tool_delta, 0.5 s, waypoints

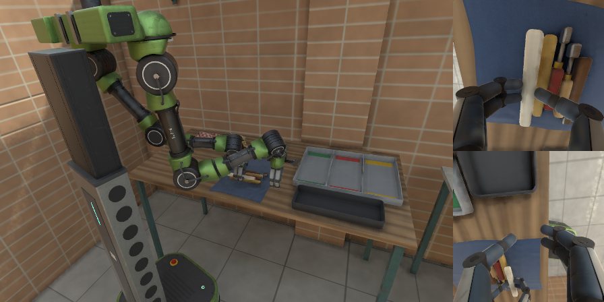R 171 659 922, 0 100 0, -43 0 -90, 39, tips 0 -29 146, 12 28 146, -12 27 146. L 21 731 1080, 0 100 1, 41 0 91, 16, tips 0 17 129, 12 -16 130, -12 -16 130. Base. Camera 771, -4 47 88, 100 8 0

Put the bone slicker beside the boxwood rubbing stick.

R500500500500500500501t500500500i500500500m500500500 L494498517500499503485t500495497i500504498m500504498
